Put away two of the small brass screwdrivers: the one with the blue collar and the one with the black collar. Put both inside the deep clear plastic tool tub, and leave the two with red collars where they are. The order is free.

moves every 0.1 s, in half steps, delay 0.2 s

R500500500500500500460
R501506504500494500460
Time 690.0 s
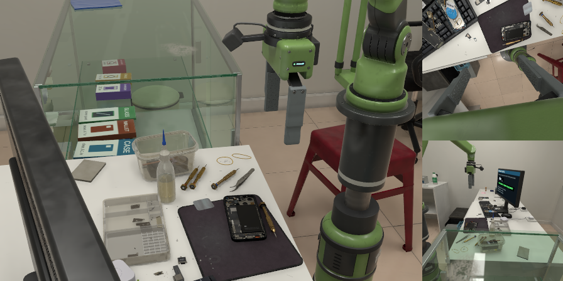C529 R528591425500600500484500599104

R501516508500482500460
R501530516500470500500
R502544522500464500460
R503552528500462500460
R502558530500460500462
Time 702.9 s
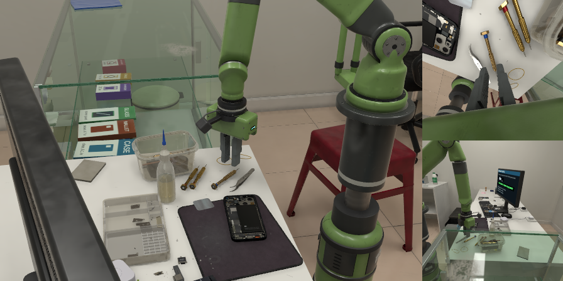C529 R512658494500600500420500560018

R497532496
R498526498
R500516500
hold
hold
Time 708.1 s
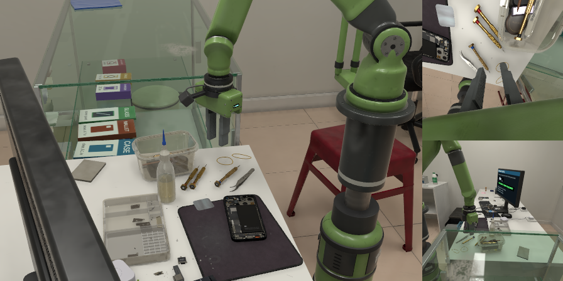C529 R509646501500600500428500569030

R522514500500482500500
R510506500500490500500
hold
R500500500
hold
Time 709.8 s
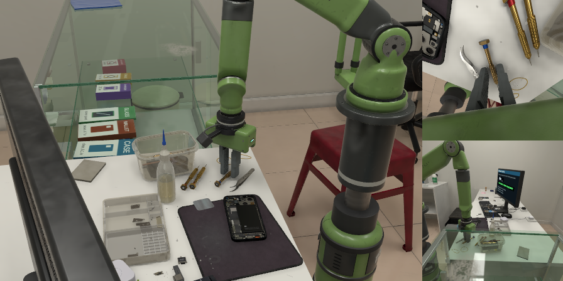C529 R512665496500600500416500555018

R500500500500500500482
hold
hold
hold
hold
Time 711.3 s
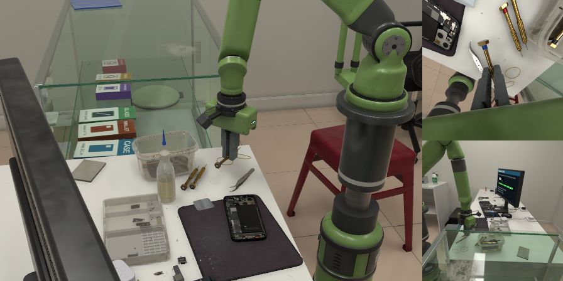C529 R512652496500600500416500555008

hold
hold
R485490499500510500500
R467478498500520500500
R443466499500530500500
R427462502500536500500
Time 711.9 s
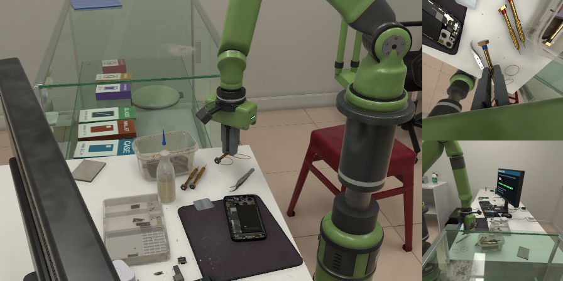C529 R511650496500600500418500557008

R416464506500538500500
R410472509500538500500
R411484515500538502500
R416492518500538502500
R430502517500538500500
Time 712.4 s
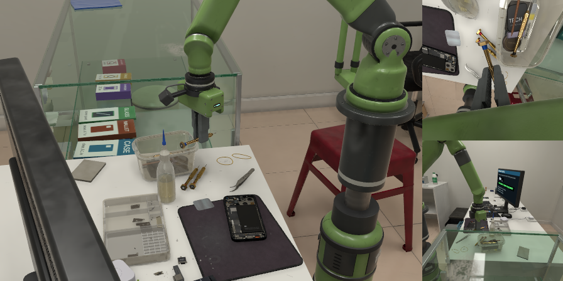C529 R493641496501600500438501579008

R446506514500536500500
R463506511500528502500
R477504508500518502500
hold
hold
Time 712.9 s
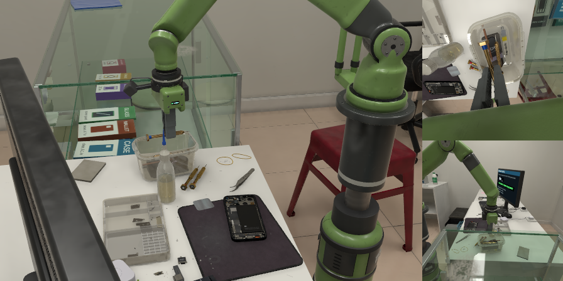C529 R476641500500600500466500594008

R500500500500500500500
hold
hold
R500520500
R498540500
R500552500
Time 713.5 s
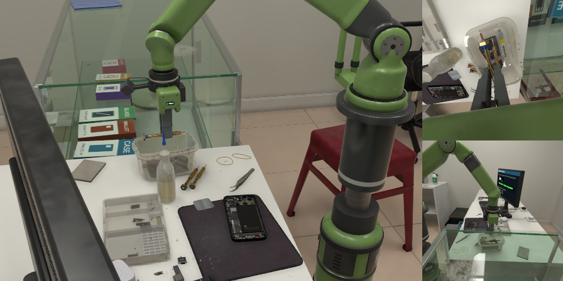C529 R475642500500600500470500595008

R500548500
R500540500
R500530500500502500514
R500516500500500502507
hold
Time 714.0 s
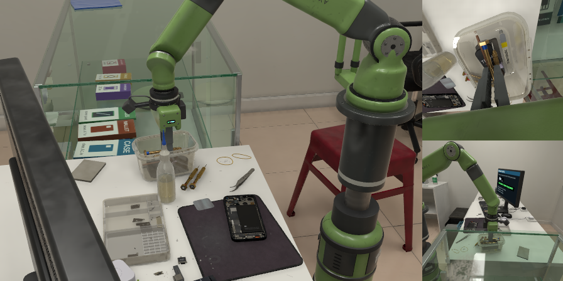C529 R475653500500600500469500595008

R500500498500500500500
hold
R500500500
hold
hold
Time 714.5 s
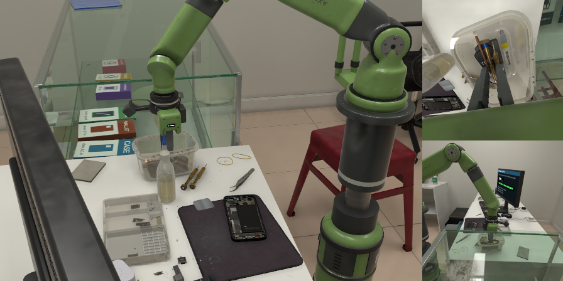C529 R475655500500600500470500595015

R498480500
R498458500500500500540
R500432500500500500540
R502418500500500500540
R500412500500500500540
R500418500500500500532
R500440500
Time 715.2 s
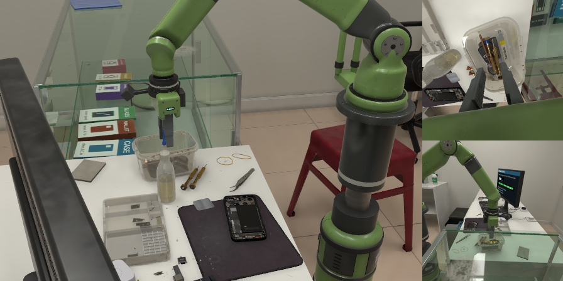C529 R475640500500600500470500595045

R500460500
R500480500
hold
hold
hold
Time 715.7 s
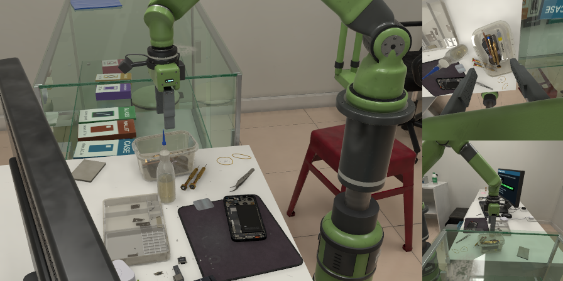C529 R475628500500600500470500595070

hold
hold
hold
hold
hold
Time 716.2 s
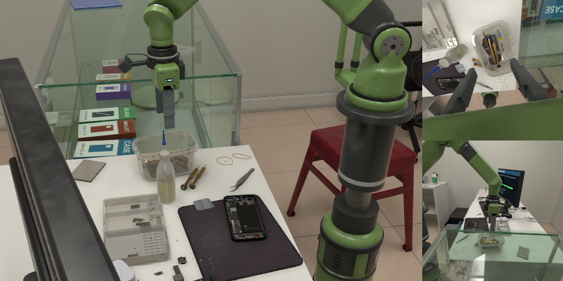C529 R475628500500600500470500595070

hold
hold
hold
hold
hold
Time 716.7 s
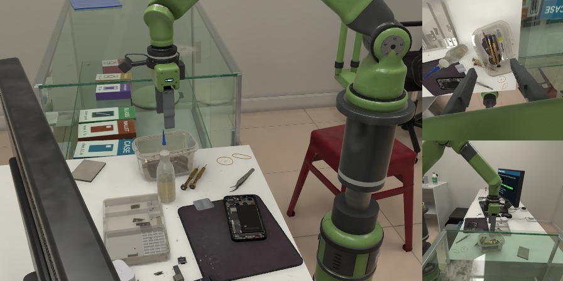C529 R475628500500600500470500595070

done
